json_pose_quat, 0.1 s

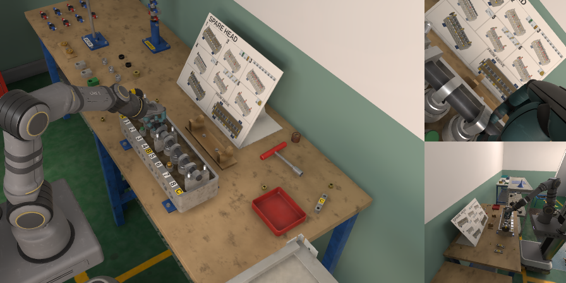R 481 149 135, 10 0 -100, 100 1 10, 8, tips 13 25 104, 13 54 106, 5 38 52. Base. Camera 67 -782 1101, 39 58 -72, 84 -54 2
{"arm": {"position": [0.481, 0.149, 0.135], "rotation": [0.034, 0.703, 0.709, 0.035], "gripper": 0.008, "thumb": [0.013, 0.025, 0.104], "index": [0.013, 0.054, 0.106], "middle": [0.005, 0.038, 0.052]}, "base": [0.000, 0.000, 0.000]}

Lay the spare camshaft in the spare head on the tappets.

{"arm": {"position": [0.482, 0.149, 0.135], "gripper": 0.012, "thumb": [0.013, 0.021, 0.104], "index": [0.013, 0.057, 0.106], "middle": [0.005, 0.038, 0.053]}}
